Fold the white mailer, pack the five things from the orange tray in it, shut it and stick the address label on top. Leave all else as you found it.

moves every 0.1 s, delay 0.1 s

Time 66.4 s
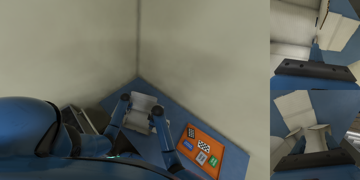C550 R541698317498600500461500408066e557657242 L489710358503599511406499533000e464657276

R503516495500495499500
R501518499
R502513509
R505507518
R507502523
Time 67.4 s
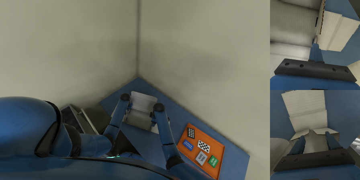C550 R547706329499600500468500405070e558656249 L490710358503599511406500533000e464657276

R503508512 L499512499
R502508509
R501506505
R500504502
hold
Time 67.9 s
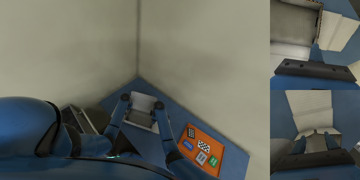C550 R548708333499600500468499405064e557654254 L489710358504599511406500533000e464657276

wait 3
L499507499498500500518
L499501498498500500538
L499495497498500501500
L499491496497500501500
L499492495496500501500
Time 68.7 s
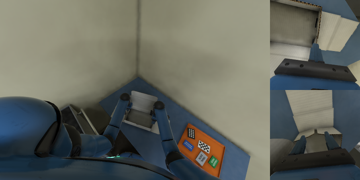C550 R548708332499600500468499405064e558654253 L489708356503600509406500533000e464657274

L498497493495500502500
L497501493495500502500
L498504493495500502500
L499515495496500501500
L499527496
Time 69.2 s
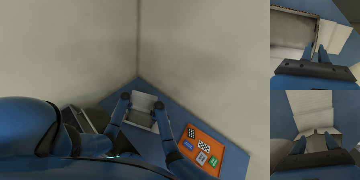C550 R548708332499600500468500405064e558654253 L488708352500600501406500533033e464656276

L501532497
L503531497
L503526498
L502519499
L501510500
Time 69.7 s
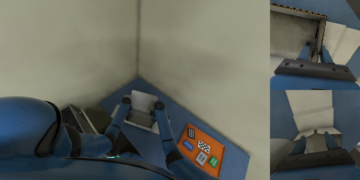C550 R548708332499600500468500405064e558654253 L489724351500600500406500533038e465657276

hold
hold
L500500500500500500462
hold
hold
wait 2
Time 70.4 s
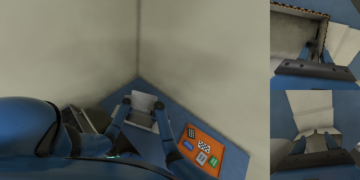C550 R548708332499600500468500405064e558654253 L489726351500600500406500533032e465656276

hold
hold
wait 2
L501503500
L501505501
L501508501
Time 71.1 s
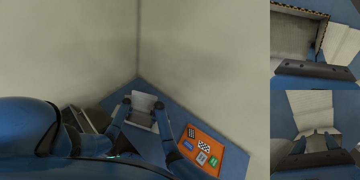C550 R548708333499600500468500405064e558654253 L489726351500600500406500533007e465657277

L501511501
hold
hold
R500497500500501500460 L499511499
R502493500500503500460 L498512497
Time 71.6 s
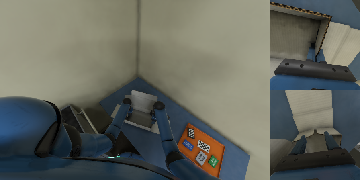C550 R548708333499600500468500405064e558654254 L489726352500600500406500533007e465656278

R508494499499508500460
R514498496499513500460
R517501495500516500460
R518502495500518501468
R519503495499518501500
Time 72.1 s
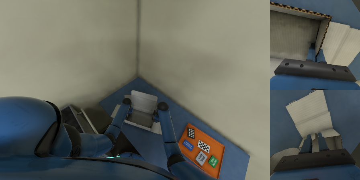C550 R555707330499600501448500415023e559655251 L489726352500600500406500533007e465656277

R519504495499517500500
R518503496499517500500
R518502495499518500500
R518503495500518500500
R518503495500517501500
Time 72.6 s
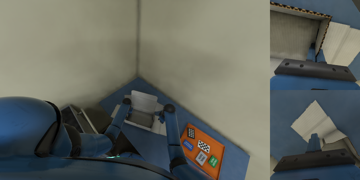C550 R565708326498600500422498438000e562656247 L489726352500600500406500533007e465656277

R519503495499517501500
R519503495499517500500
R518503495499517500500
R518504495500518500500
R517505495500518500500
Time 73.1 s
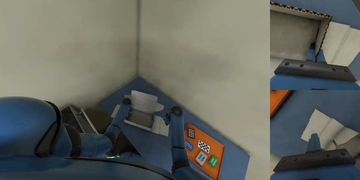C550 R576709322496600500406497467000e564657244 L489726352500600500406500533007e464657277

R516506495499517500500
R514508496499517501500
R512510497500517501500
R512511498500518500500
R512511498499518500500
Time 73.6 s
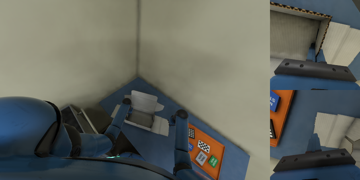C550 R584714319495600502400495501000e565657242 L489726352500600501406500533007e464657277

R512510497499517500500
R511510498500516500500
R509509498500513500500
R506508500499510500500
R499515502
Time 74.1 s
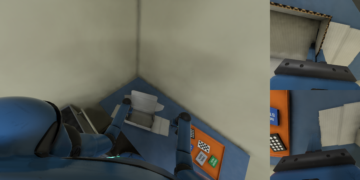C550 R590719317495600502405495530000e566657241 L489726352500600501406500533007e464657277

R492522504500501500500
R491518504
R492511504
R492505504
R492502504
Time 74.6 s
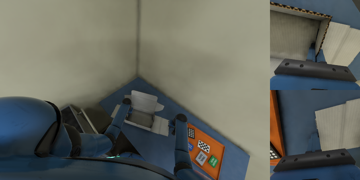C550 R587727318496600502406495533000e566657242 L489726352500600501406500533007e464657277

R494502504
hold
hold
R496501503 L498513498
R496500503 L497514498
R496499503
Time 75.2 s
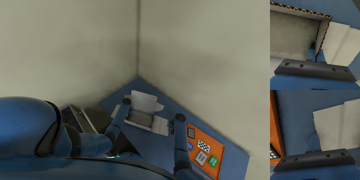C550 R586727319496600502406496533000e566657243 L489726352500600501406500533007e464657278

R496498503 L497515498
R496495503501500504500
R495492503502500506500
R494492504503500507500
R493493504503500508500
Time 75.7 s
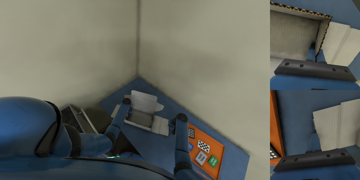C550 R585724319491600504406490533000e566657242 L489726352500600501406500533007e464656278

R492493504503499509500
R492493504503499510500
R489492505504500512500
R486492506505500515500
R483494507505499516500
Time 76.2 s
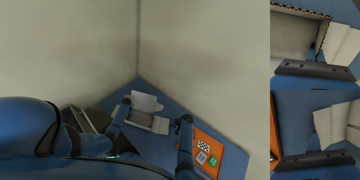C550 R583719320474596511410472532000e567657241 L488726352500600501406500533007e464657278

R481495508505499516500
R477492509504500513500
R474487511502500508514
R477480511501500504510
R481479509500500502500
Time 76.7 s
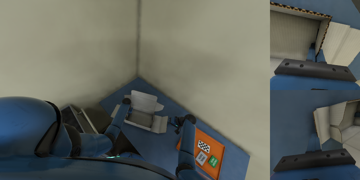C550 R574712323454587517418451529000e568657241 L489726352500600501406500533007e464657277

R488488506
R495497504
hold
R499501502
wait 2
R490495505500500501528 L498513497
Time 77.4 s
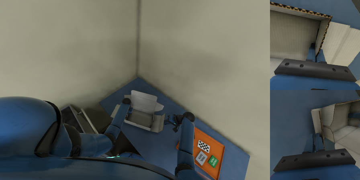C550 R570707325453587517418450529010e567657241 L489726352500600501406500533007e464657278

R480490509500499501540 L498512497
R475491510501499503540 L498512496
R475496511502500505540
R477506509503501508535
R478513509503500510516
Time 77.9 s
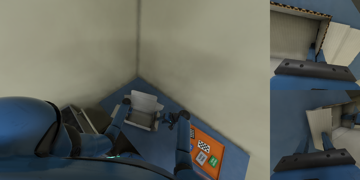C550 R559704328448583519421445527050e566657241 L489726352500600501406500533007e464657277

R477509509
R475500510
R473496510499500497500
R474497510498500494500
R482504507497500490506
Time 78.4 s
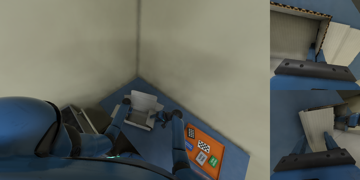C550 R546706333445581520424441527061e564657243 L489726352500600501406500533007e464657277

R491510505496500487507
R495515503497501487500
R497518502499502488500
R499519502502503487493
R502517502505503485483
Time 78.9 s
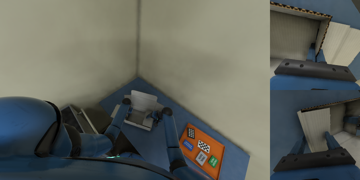C550 R541712334465592517413461530068e561657245 L489726352500600501406500533007e464657277

R504513501506503484500
R505511501506503483472
R505510501505502483500
R506509501506502483484
R505511502507502484500
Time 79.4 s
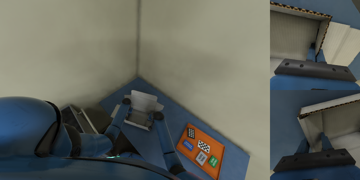C550 R544718334496596529406487532036e559658239 L489726352500600501406500533007e464657277

R504512502509501485466
R506508501511500488500
R508506500512500493500
R508506499507501496500
R507507499
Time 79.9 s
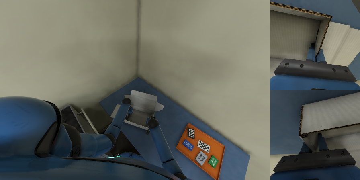C550 R546720335514587548405498532021e559659232 L489726352500600501406500533007e465656278

R505507500
R504506500
hold
R503506500499500498500
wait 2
R502502500
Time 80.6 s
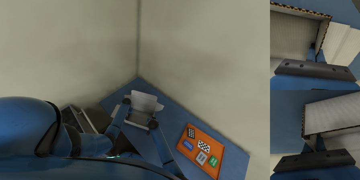C550 R547720335515586549406498533015e559659231 L489726352500600501406500533007e465657277

R501499501
hold
hold
R500500501
hold
hold
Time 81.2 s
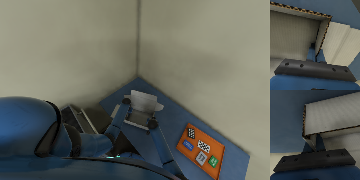C550 R547719334516586548406500533013e559659230 L489726352500600501406500533007e464657277

R500503501499500500505 L498508497499500501523
R499506500 L497504497
R499511499 L497501497
R499516498 L497498498
R499518497499501500505 L498491500
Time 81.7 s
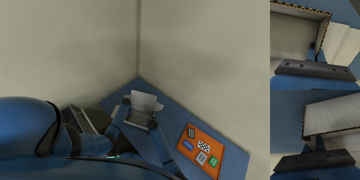C550 R547721334516586548405500532014e559659230 L488726350500600500406500533016e464657276

R500519497 L500482503
R500518498 L500470504
R501519498 L499462506500500500497
R501518498 L493466507
L484476510499500499495
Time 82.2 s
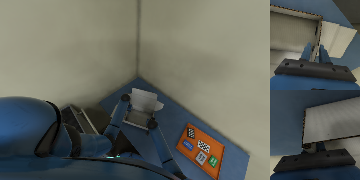C550 R546723335515587546405500532014e559659233 L487711352500600501406500533029e464657277

L471491514499500499495
L460503517499500499500
L456508517499500499495
L455509518499500499500
L456511517499500499495
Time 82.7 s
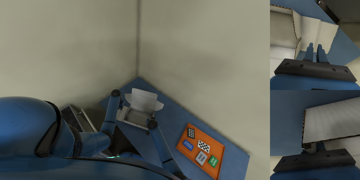C550 R546723334515588546405500532014e559659232 L468708359502600499406503533017e461656281

L459513516
L464518515500500500497
L469521513500500499500
L477519510499500499497
L485514508
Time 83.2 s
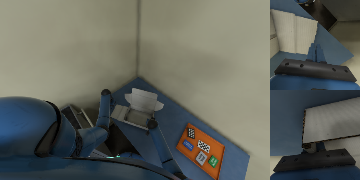C550 R546723334515588546405500532014e559659232 L447717366505600498406505533001e455653289

L493508504
L498503502
hold
hold
hold
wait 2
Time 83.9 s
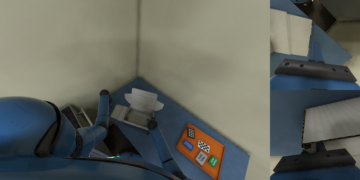C550 R546723334515588545405500533014e559659232 L445719367505600498406505533000e453652291

L500502502
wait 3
R502516499503500499506 L503513499500500500500
R503516499 L505523497
R503515499 L506520497
R504514499 L506511499
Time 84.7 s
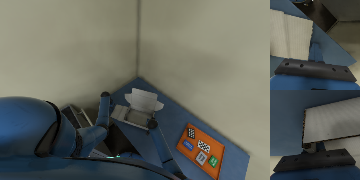C550 R547723334515588545405500532014e559659232 L446726366505600498406505533000e454653290

L507505499
L508503499
L507503499
hold
hold
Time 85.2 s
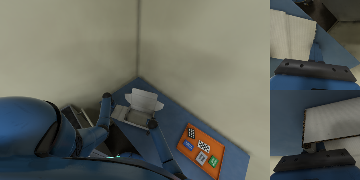C550 R547723334515588545405499532014e559659232 L448727365504600499406504533000e455653289

R504513499503501498490 L504502500
R504512499 L505501500
hold
L505499499
L505496498499500496500
L505494498498500493500
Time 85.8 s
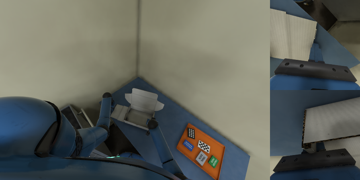C550 R547723333516588545406500533013e560659231 L449726365504600499406505533000e455653289

L506493498497500492500
L507493498496501492500
L507494498496501492500
L508494497496500491500
L510493496495500488500
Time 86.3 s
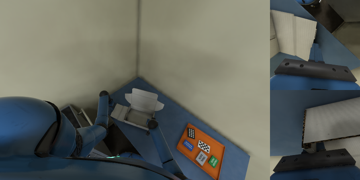C550 R547723333516588545406500533013e560659231 L450722365518598494407518533000e453652291

L513493495494500485500
L516494494494500484500
L519496493494501484500
R503512500503500499500 L523492491494501487500
L526488489495501491510
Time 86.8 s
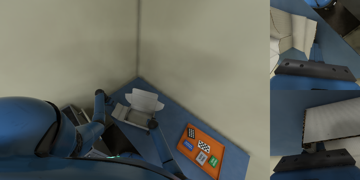C550 R548723334516588545406500533013e560659232 L455715364542590487415544530000e450650296

L528486489497500495500
L526485490
L516491494
hold
hold
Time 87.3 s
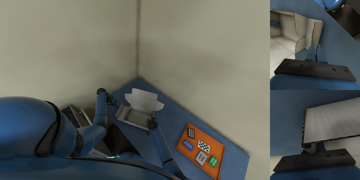C550 R547723334515588545405500533013e559659232 L464708360547587484418549529010e452652292

hold
hold
hold
R504511500 L511494498500500500527
R504511499 L521489494499500499540
L526492492499500497540
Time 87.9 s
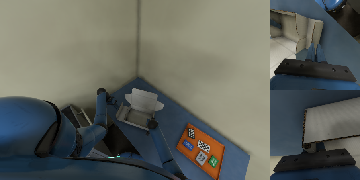C550 R547723333515588545405500533013e559659231 L466706359547587484418550529010e453652291

L527498493498500495540
L526506493497500492540
L523512493497500490534
L523509493498500493500
L526502493499500498509
